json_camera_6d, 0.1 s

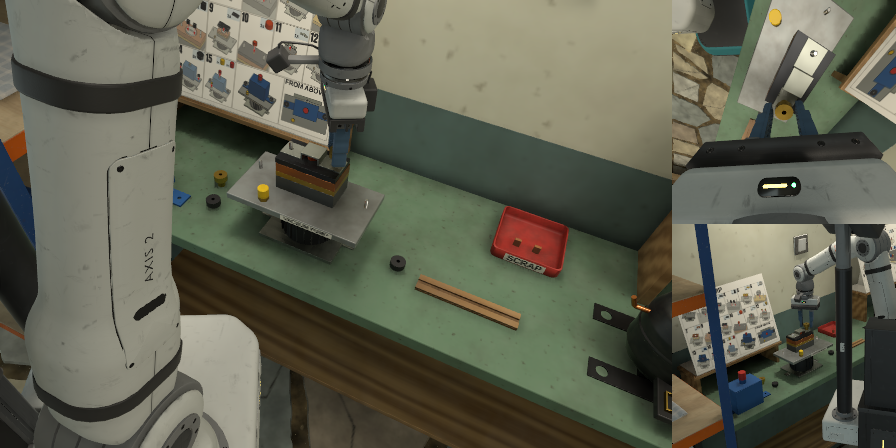R 2 -111 732, -7 68 73, -13 -73 67, 32. Base. Camera 648, 8 -68 -72
{"arm": {"position": [0.002, -0.111, 0.732], "rotation": [-0.989, 0.047, -0.141, -0.130, -0.728, 0.673], "gripper": 0.032}, "base": [0.000, 0.000, 0.000]}

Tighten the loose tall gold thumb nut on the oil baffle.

{"arm": {"position": [0.002, -0.111, 0.732], "rotation": [-0.804, 0.388, -0.451, -0.591, -0.613, 0.525], "gripper": 0.032}, "base": [0.000, 0.000, 0.000]}
